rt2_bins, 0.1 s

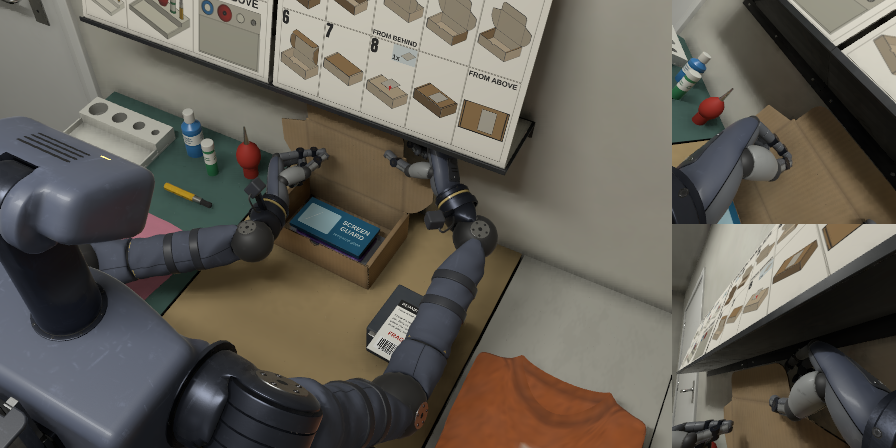R 678 -82 244, 19 96 -19, 65 3 76, 22, tips 15 21 125, 15 73 125, 6 43 74, -10 40 66, -21 39 59. L 645 53 174, 87 -49 1, -49 -87 0, 0, tips 14 -44 124, 17 -52 125, 7 -45 63, -10 -43 56, -22 -42 51. Base. Camera -189 -482 1135, 56 34 -76, 50 -87 -2

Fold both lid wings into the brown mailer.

0 128 128 128 128 128 128 196 128 128 128 128 128 128 128 128 128 128 128 128 128 128 128 133 126 128 128 128 128 255 128 128 128 128 128 128 128 128 128 128 128 128 128 128 128 128 128 128
